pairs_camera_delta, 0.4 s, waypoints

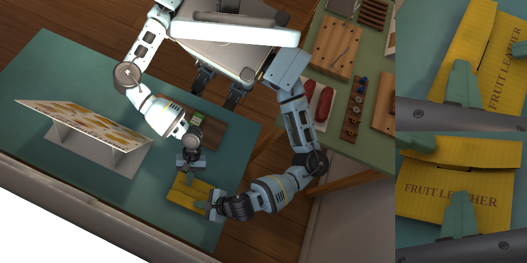R -32 204 1018, -7 88 47, -100 -5 -6, 0. L -2 281 983, -70 15 69, 19 -90 39, 0. Base. Camera 1069, 9 -37 -93

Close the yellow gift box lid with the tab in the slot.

R: position x=-3 y=+5 z=+13 rotation rx=+1.3 ry=-0.1 rz=+0.4 | L: position x=+1 y=-3 z=+7 rotation rx=+0.0 ry=+0.1 rz=+0.0 | base forward=+0 left=+0 turn_left=+0.0
